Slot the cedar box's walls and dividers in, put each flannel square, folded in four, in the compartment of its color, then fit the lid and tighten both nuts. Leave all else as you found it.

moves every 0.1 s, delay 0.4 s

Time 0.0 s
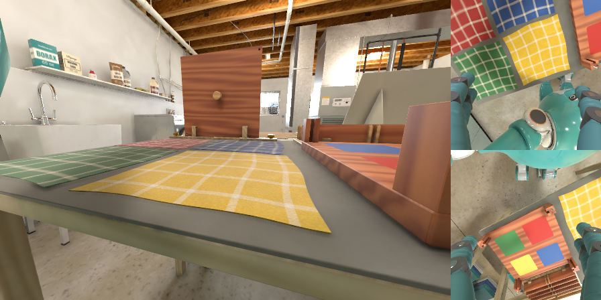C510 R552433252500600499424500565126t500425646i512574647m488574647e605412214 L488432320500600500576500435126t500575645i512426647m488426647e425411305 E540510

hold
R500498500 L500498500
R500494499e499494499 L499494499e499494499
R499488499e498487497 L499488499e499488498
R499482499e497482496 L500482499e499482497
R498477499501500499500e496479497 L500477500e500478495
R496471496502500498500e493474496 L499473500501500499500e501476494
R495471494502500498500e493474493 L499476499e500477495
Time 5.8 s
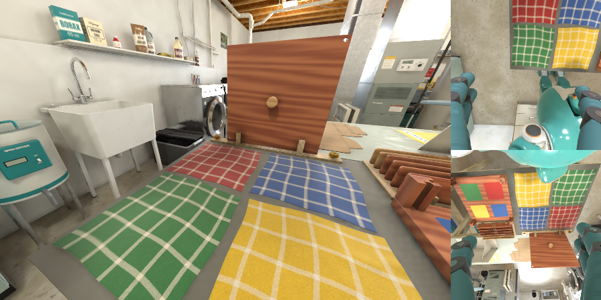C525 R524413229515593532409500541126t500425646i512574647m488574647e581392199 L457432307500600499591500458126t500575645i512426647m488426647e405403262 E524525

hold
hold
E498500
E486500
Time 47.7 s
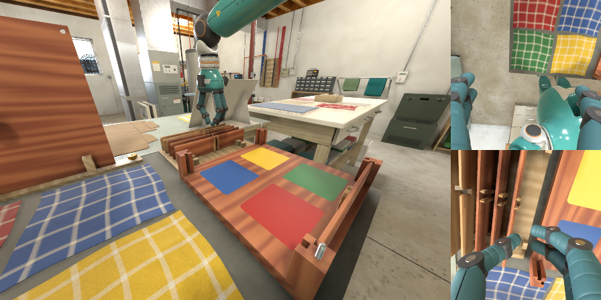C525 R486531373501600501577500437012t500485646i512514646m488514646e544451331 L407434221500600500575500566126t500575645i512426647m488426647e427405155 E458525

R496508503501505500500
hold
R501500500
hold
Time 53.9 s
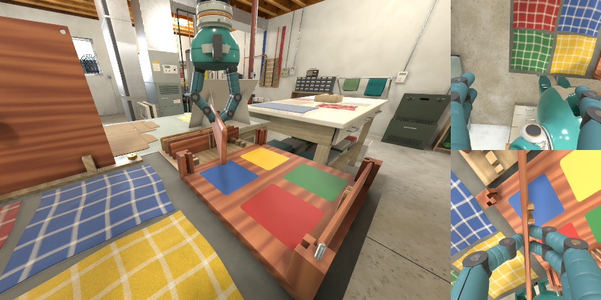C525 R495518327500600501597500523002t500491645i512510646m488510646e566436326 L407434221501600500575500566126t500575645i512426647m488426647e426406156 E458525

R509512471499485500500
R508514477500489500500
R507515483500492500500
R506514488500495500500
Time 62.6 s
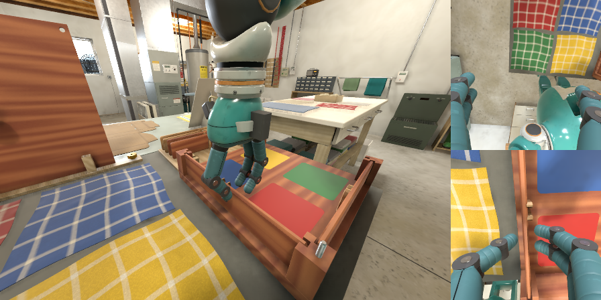C525 R503539300500600505577497564022t500480645i512519646m488519646e559443330 L407433221500600500575500566126t500575645i512426647m488426647e426405156 E458525

hold
R498493510499504500500t500504500i500495500m500495500
R496486521499509500500
R493480532498514501500t500501500i500499500m500499500
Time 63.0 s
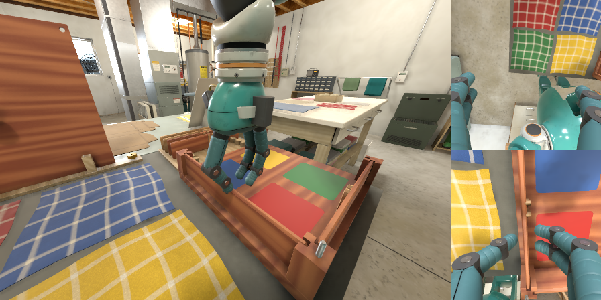C525 R503537300500600505577497564022t500480645i512519646m488519646e560442330 L407433221500600500575500566126t500575645i512426647m488426647e426405156 E458525

R491479539497517501500t500509497i500494498m500493498
R490483540498519501500t500503499i500498499m500498499e507495497
R489490538499519500500t500507497i500493498m500493498e498496499
R488497535500519500500t500496502i500502501m500502501
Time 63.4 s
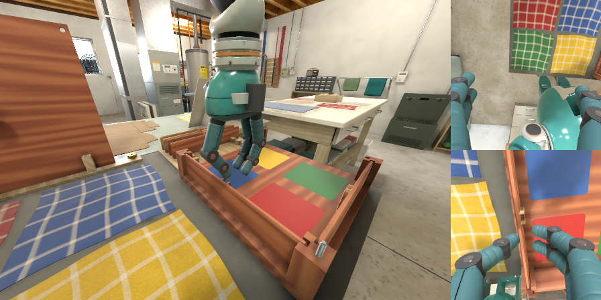C525 R501532309500600503584499554015t500484645i512515646m488515646e565440328 L407433221500600500575500566126t500575645i512426647m488426647e427405156 E458525

R488499535501520500500t500496502
R490502534500520500500
R490501534500519500500i500501501
R489500534501519500500
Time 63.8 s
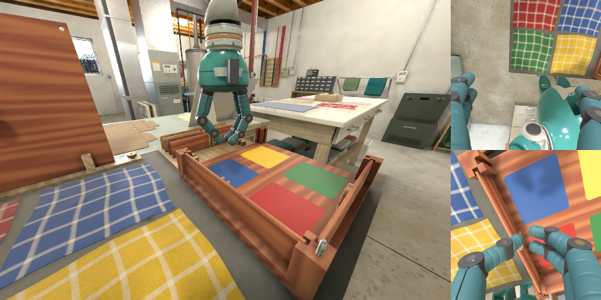C525 R496526325499600500596500528005t500489643i512511645m488511645e565439328 L408433220500600500574500567126t500575645i512426647m488426647e427405155 E458525

R488500535501519500500
R489501536500519500500
R489502536500519500500e481505502
R489502535501519500500e479505501
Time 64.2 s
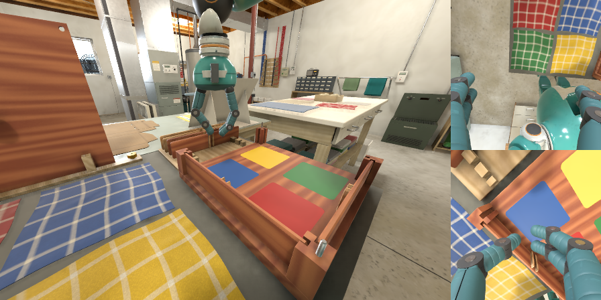C525 R492527340500600500600500498012t500485645i512514647m488514646e561441329 L408433220500600500574500567126t500575645i512426647m488426647e427405155 E458525

R489502535501519500500
R490503534501519500500
R490505534501519500500
R489505534501519500500
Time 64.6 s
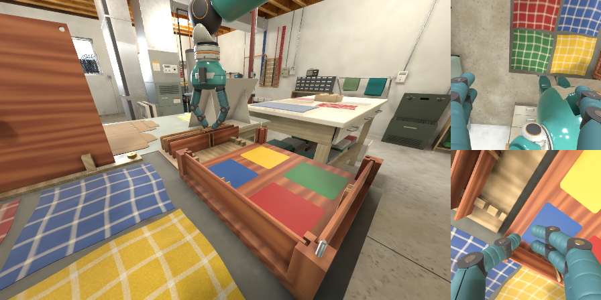C525 R487527357500600500595500469012t500485645i512514647m488514646e552444330 L407433221500600500575500566126t500575645i512426647m488426647e427404156 E458525

R488507532500518500500
R489512527500517500500
R491517521501515500500
R493517516501512500500
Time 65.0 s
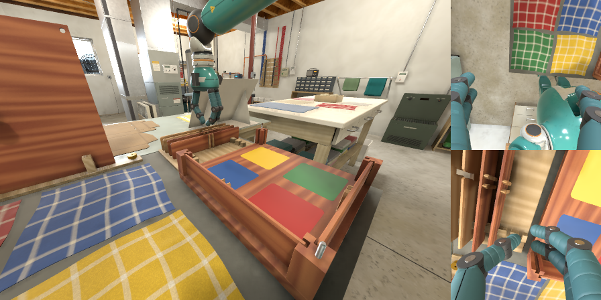C525 R482530372501600500582500443012t500485645i512514647m488514646e542451331 L407434221500600500575500566126t500575645i512426647m488426647e427405156 E458525

R495513511501508500500
R497507505501504500500
hold
hold
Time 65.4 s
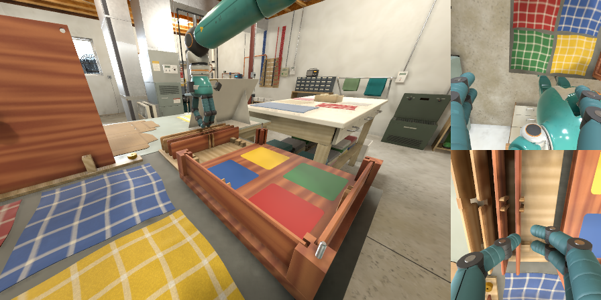C525 R478536382501600500567499426012t500485645i512514647m488514646e529461330 L407434221500600500575500566126t500575645i512426647m488426647e427405156 E458525

hold
hold
R499502501
R499505501
R499507500
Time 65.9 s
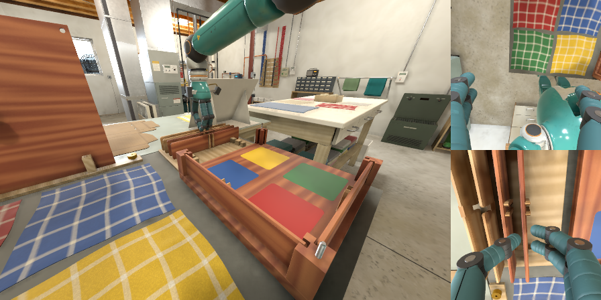C525 R478538383501600500564500423012t500485645i512514647m488514646e527464329 L407434221500600500575500566126t500575645i512426647m488426647e427405156 E458525

R499506500
R500506500
R500506501
R500506501
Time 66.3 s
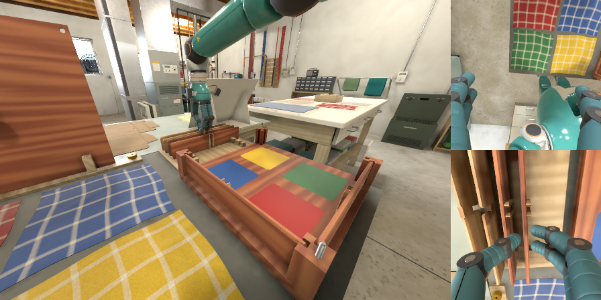C525 R477540383501600500564500423012t500485645i512514647m488514646e526465329 L407434221500600500575500566126t500575645i512426647m488426647e427405156 E458525

R500505500
R500505500
R500505500
R499506500
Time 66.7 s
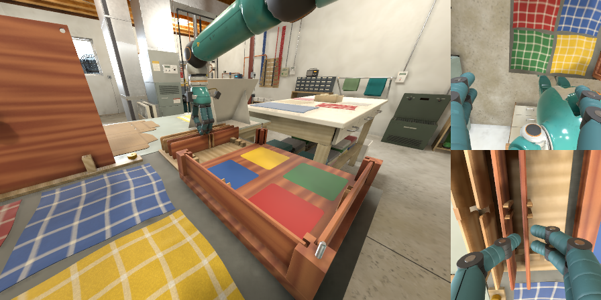C525 R477542383501600500564500423012t500485645i512514647m488514646e525467329 L407434221500600500575500566126t500575645i512426647m488426647e427405156 E458525

R499506500
R500506500
R500505500
R500505500
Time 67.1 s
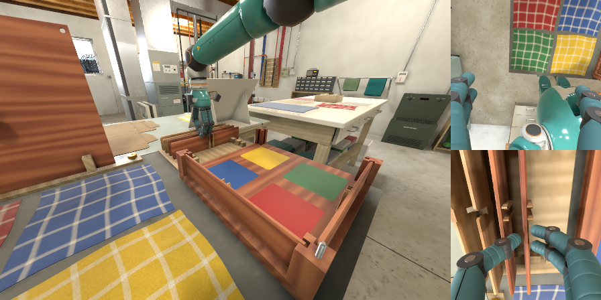C525 R477544383501600501564500423012t500485645i512514647m488514646e525469329 L407434221500600500575500566126t500575645i512426647m488426647e427405156 E458525

R500504500
R500502500
hold
hold
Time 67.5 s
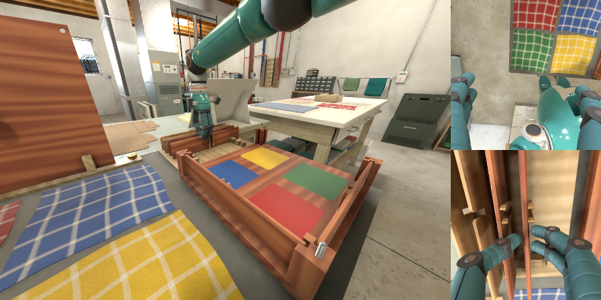C525 R477547383501600500564500423012t500485645i512514647m488514646e524470328 L407434221500600500575500566126t500575645i512426647m488426647e427405156 E458525

R500501501t500504500i500495500m500496500
R500502501
R500502500t500504500i500494500m500495500
R500502499t500499500i500497500m500495500
Rt500501500i500498499m500499500
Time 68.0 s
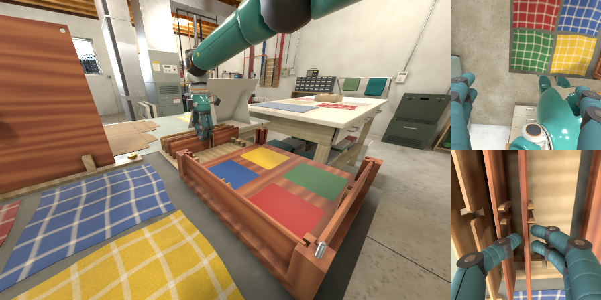C525 R477548383501600501564500423012t500485645i512514647m488514646e524471328 L407434221500600500575500566126t500575645i512426647m488426647e427405156 E458525

Rt500510495i500492496m500494497
Rt500520490i500487493m500489494
Rt500524487i500482491m500484492
hold
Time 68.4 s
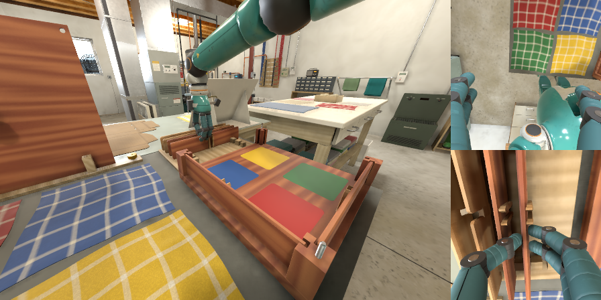C525 R477548383501600501564500423006t500486646i512510647m488509647e524471328 L407434221500600500575500566126t500575645i512426647m488426647e427405156 E458525

Rm500484492
hold
hold
hold
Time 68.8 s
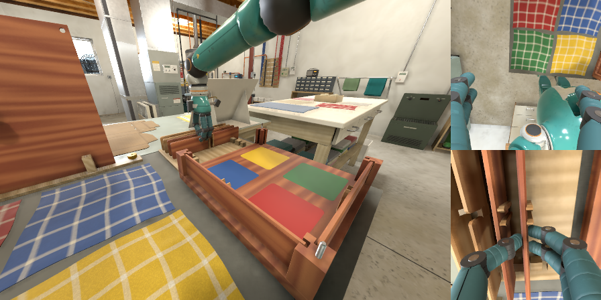C525 R477549383501600500564500423002t500490644i512509646m488509646e524471328 L407434221500600500575500566126t500575645i512426647m488426647e427405156 E458525

R500490500
R500478500
R502466499
R503459497
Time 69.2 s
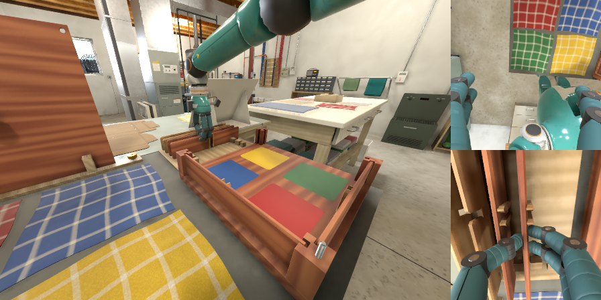C525 R477548383501600500564500423002t500490644i512509646m488509646e524471328 L407434221500600500575500566126t500575645i512426647m488426647e427405156 E458525

R503457497
R505460496500501500500
R511468495500505500500
R518476494500510500500e524474502
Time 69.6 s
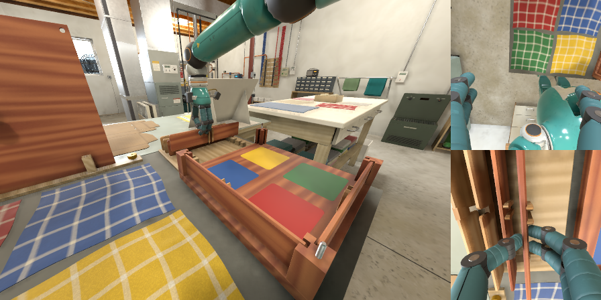C525 R478538383501600501564500423002t500490644i512509646m488509646e528462329 L407434221500600500575500566126t500575645i512426647m488426647e427405155 E458525

R525488494499514500500
R529494495499517500500
R530496496500518500500
R530495496500518500500
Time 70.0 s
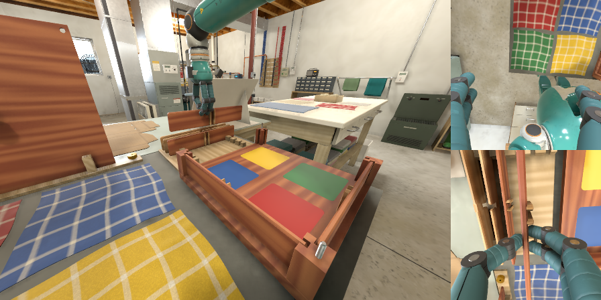C525 R481522381501600501560501420002t500490644i512509646m488509646e537450330 L407434221501600500575500566126t500575645i512426647m488426647e427405156 E458525

R529496495499518500500
R529497495500518500500
R530496495500518500500
R530494495499518500500
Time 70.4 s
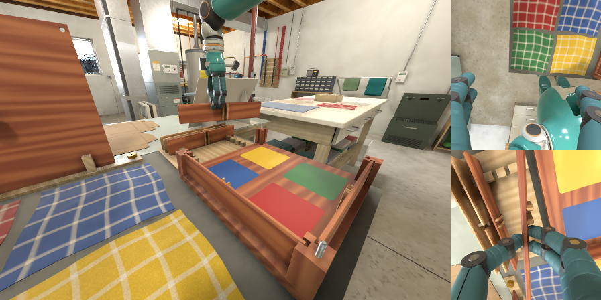C525 R494519379500600501538501407002t500490644i512509646m488509646e551444330 L407433221500600500575500566126t500575645i512426647m488426647e427405156 E458525

R531496496499518499500
R531497496500518499500
R530499495500517500500
R530499494500517500500
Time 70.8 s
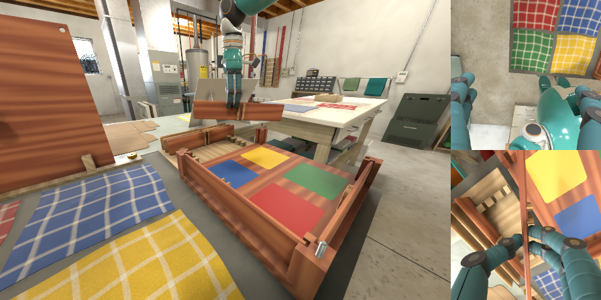C525 R507517377500600501510501401002t500490644i512509646m488509646e564440329 L407433221501600500575500566126t500575645i512426647m488426647e427405156 E458525

R529500494499518499500e524496491
R529501494499518499500
R528500493500518500500
R528500493500518500500
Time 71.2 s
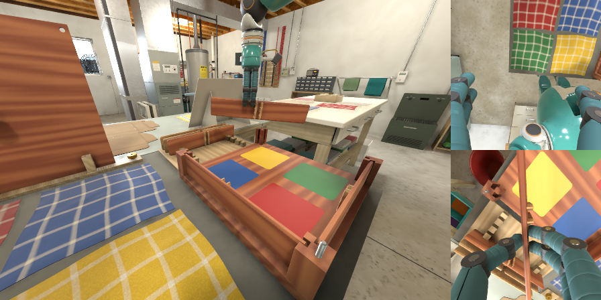C525 R520516375500600500484500401002t500490644i512509646m488509646e577439325 L407433221501600500575500566126t500575645i512426647m488426647e427405156 E458525

R529501494499518500500
R529502495499518499500
R529502495500518499500
R528504494500517500500
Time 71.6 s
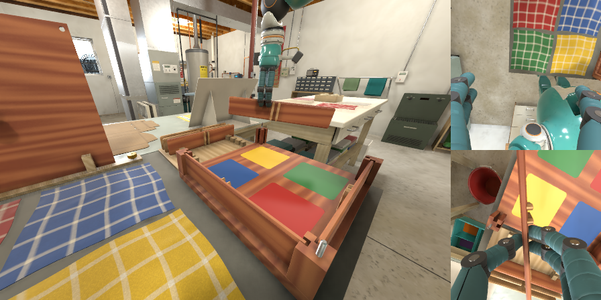C525 R533516372500600500457500410002t500490644i512509646m488509646e587439321 L407433221500600500575500566126t500575645i512426647m488426647e426405156 E458525

R525511494500514500500
R522517495500510500500
R516517496500506500500
R510513497500504500500
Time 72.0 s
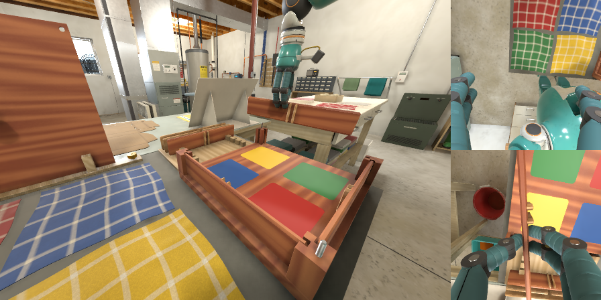C525 R546517369501600499434500425002t500490644i512509646m488509646e598442316 L407433221500600500575500566126t500575645i512426647m488426647e426405156 E458525

R505507498
hold
R500500500
hold
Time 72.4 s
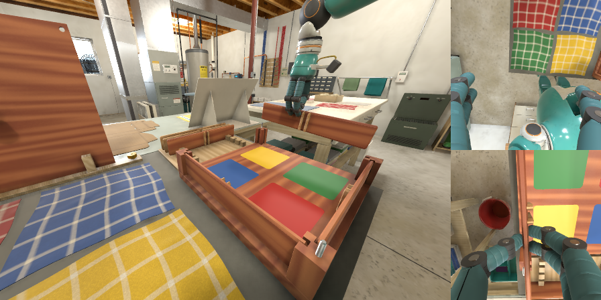C525 R555523367500600499424500435002t500490644i512509646m488509646e603445313 L407433221500600500575500566126t500575645i512426647m488426647e426405156 E458525

hold
R500501500499500500500
R500502500498500500500
R500504500498500499500
R499505500497500499500
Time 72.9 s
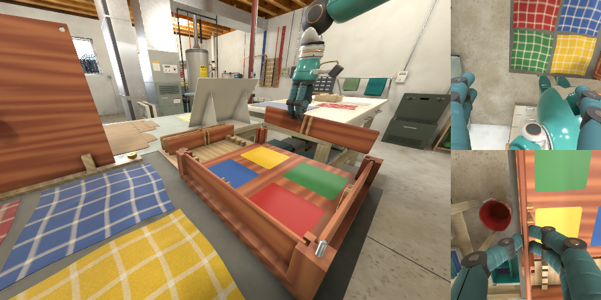C525 R555524367500600499423500436002t500490644i512509646m488509646e603445313 L407433221500600500575500566126t500575645i512426647m488426647e426405156 E458525

R499505500497500500500
R500505500497500500500
R500505500497500500500
R499504500498500500500
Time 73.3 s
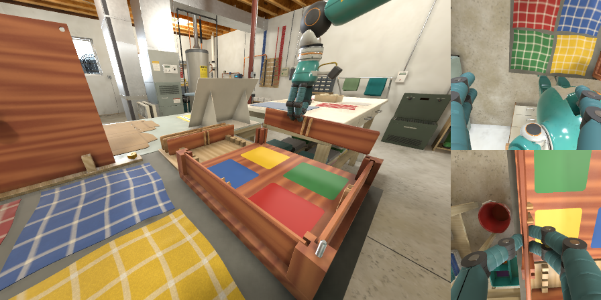C525 R555526367501600496423498436002t500490644i512509646m488509646e601444315 L407433221500600500575500566126t500575645i512426647m488426647e426405156 E458525

R500502500
hold
hold
hold
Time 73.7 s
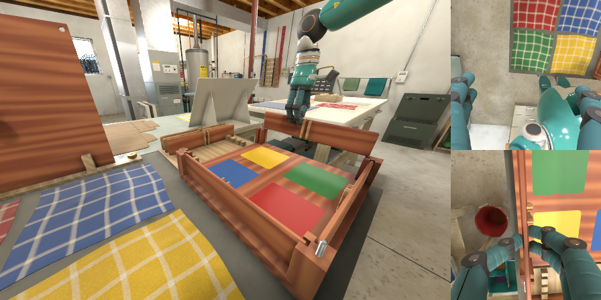C525 R555528367501600492423496436002t500490644i512509646m488509646e599444316 L407433221500600500575500566126t500575645i512426647m488426647e426405156 E458525

R500500500499500499500
hold
R499500500498500499500
R500500500
R500501500499500499500
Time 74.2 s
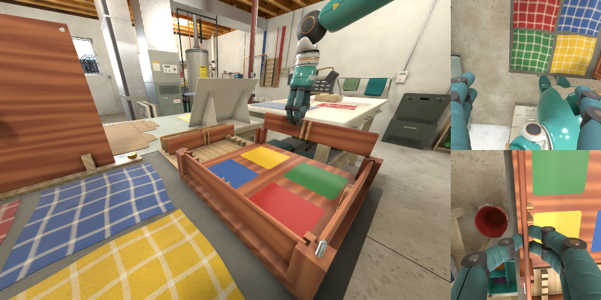C525 R555529367502600492423496436002t500490644i512509646m488509646e598444316 L407433221500600500575500566126t500575645i512426647m488426647e426405156 E458525

R501502500
R501502500
R500502500
R500503500
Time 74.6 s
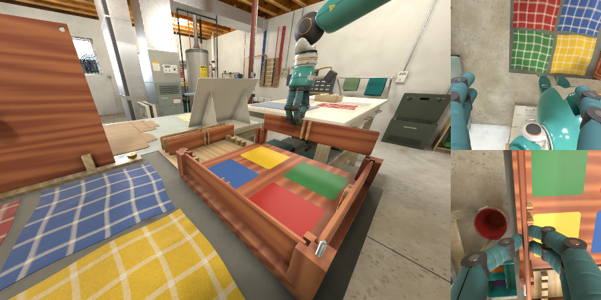C525 R555529366503599490423495436002t500490644i512509646m488509646e597444317 L407433221500600500575500566126t500575645i512426647m488426647e426405156 E458525

R500503500
R499502500
R499502500
R500504500
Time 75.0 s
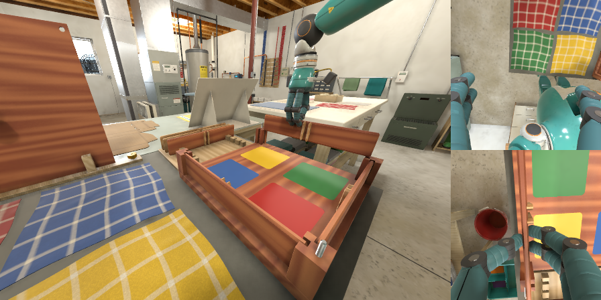C525 R555530366503599489423495436002t500490644i512509646m488509646e597444317 L407433221500600500575500566126t500575645i512426647m488426647e426405156 E458525

R500505501
R500505500
R500505500e501504501
R500506499
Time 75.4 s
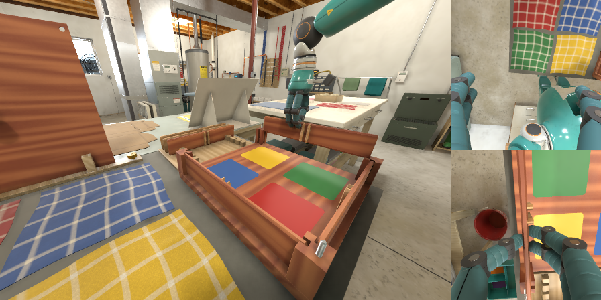C525 R555531367503599489423495436002t500490644i512509646m488509646e596445318 L407433221500600500575500566126t500575645i512426647m488426647e426405156 E458525

R500506499
R500504500
R500505500
R500505500t500521489m500483492
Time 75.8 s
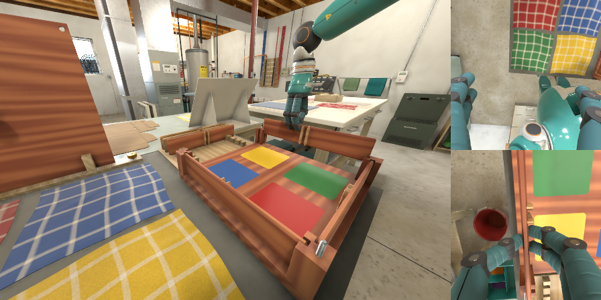C525 R555534366503599489424495436002t500490644i512509646m488509646e596446318 L408433220500600500574500567126t500575645i512426647m488426647e427405155 E458525

R500505500
R500506499
R500505499
R500505500
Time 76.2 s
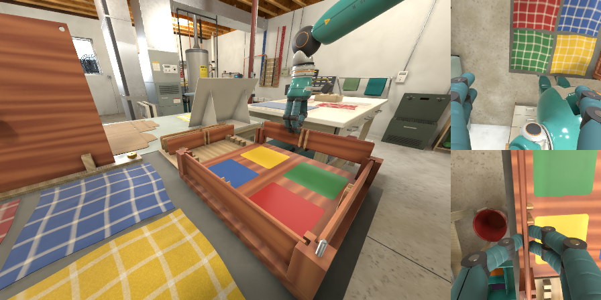C525 R555536366503599489424495436002t500490644i512509646m488509646e595446319 L408433220500600500574500567126t500575645i512426647m488426647e427405155 E458525

R501506500
R501506500
R501506499
R501506499
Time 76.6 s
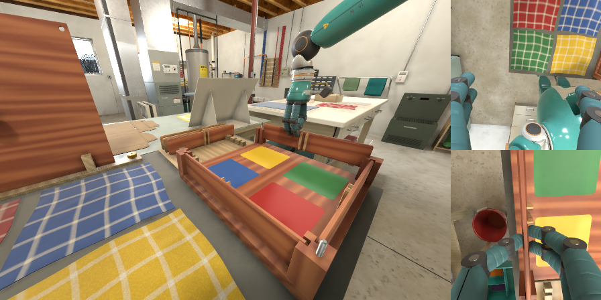C525 R555539366503599490424495436002t500490644i512509646m488509646e595447320 L408433220500600500574500567126t500575645i512426647m488426647e427405155 E458525

R501506499
R501498500
hold
hold
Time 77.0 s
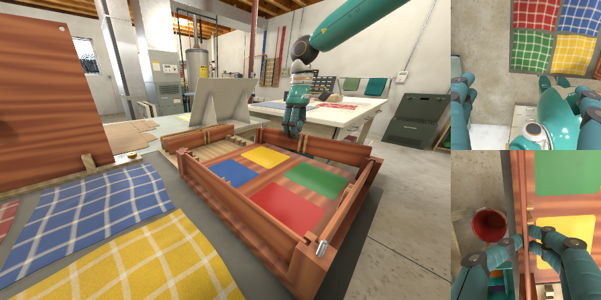C525 R555536368503599489423495436002t500490644i512509646m488509646e593442322 L407428223500600500575500566126t500575645i512426647m488426647e426400157 E458525

hold
hold
hold
R500500499
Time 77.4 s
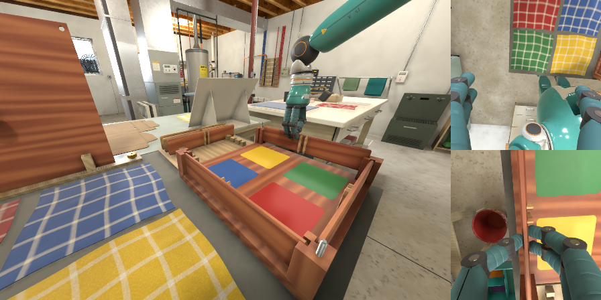C525 R555541366503599489424495436002t500490644i512509646m488509646e594447320 L408433220500600500574500567126t500575645i512426647m488426647e427405155 E458525

hold
R500500500501500501500
hold
R499501500501500501500
R499501500501500501500
R500501500
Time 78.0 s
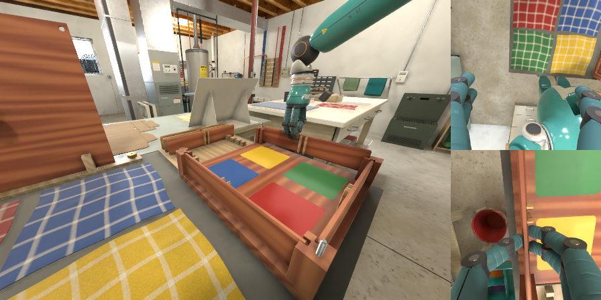C525 R555541366503599490424495436002t500490644i512509646m488509646e594447320 L408433220500600500574500567126t500575645i512426647m488426647e427405155 E458525

R500502500
R500504500
R500505500
R500504500
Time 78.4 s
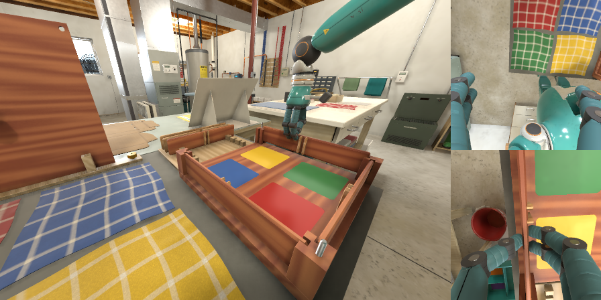C525 R555541366501600491424495436002t500490644i512509646m488509646e595447320 L408433220500600500574500567126t500575645i512426647m488426647e427405155 E458525

R500503500
R500502500
R500502500
R500502500
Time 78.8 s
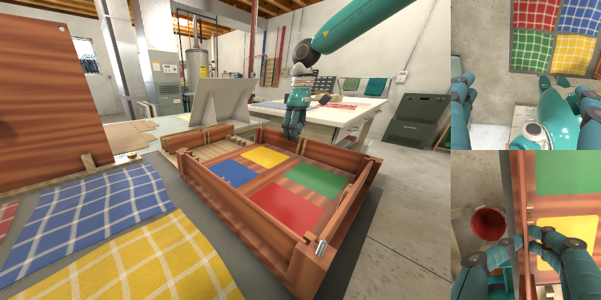C525 R555543366501600491424495436002t500490644i512509646m488509646e594448320 L408433220500600500574500567126t500575645i512426647m488426647e427405155 E458525

R500502500
R500502500
R500502500
R500503501
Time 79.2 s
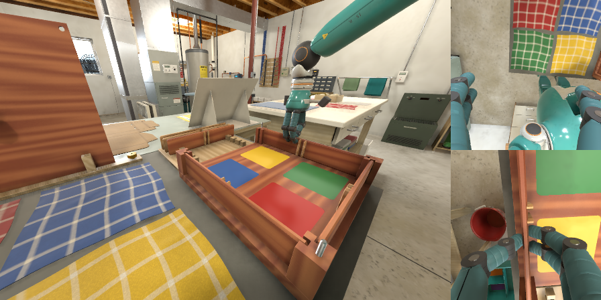C525 R555544366501600491424495436002t500490644i512509646m488509646e594448320 L408433220500600500574500567126t500575645i512426647m488426647e427405155 E458525

R500500500
hold
hold
hold
hold
